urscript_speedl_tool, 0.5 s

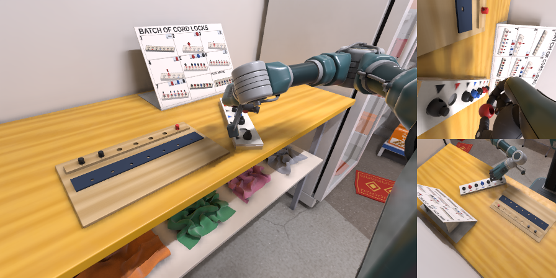R 127 278 618, 59 56 57, -74 10 66, 10, tips 17 29 106, 18 65 108, 6 43 68, -10 42 61, -21 40 55. Base. Camera 367, 2 53 84, 100 -4 0

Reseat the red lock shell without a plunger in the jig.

speedl(in_tool([-0.042, 0.003, -0.031, 0.14, -0.64, -0.05]), a=5)
rq_move(235)
set_thumb([0.000, 0.002, 0.000])
set_index([0.000, -0.002, -0.001])
set_middle([0.000, 0.002, -0.004])
set_ring([0.000, 0.001, -0.003])
set_little([-0.001, 0.002, -0.005])
set_base([0.000, 0.000, 0.000])
